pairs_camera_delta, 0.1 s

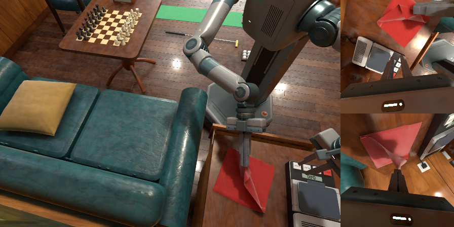R 276 182 706, 1 100 6, 73 3 -68, 2. L 453 178 634, 3 49 87, -36 -81 47, 22. Camera 1604, -5 -49 -87

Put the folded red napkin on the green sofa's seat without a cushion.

R: position x=+0 y=+0 z=+0 grip=-2 | L: position x=+13 y=+4 z=+4 rotation rx=+0.4 ry=-1.2 rz=-1.6
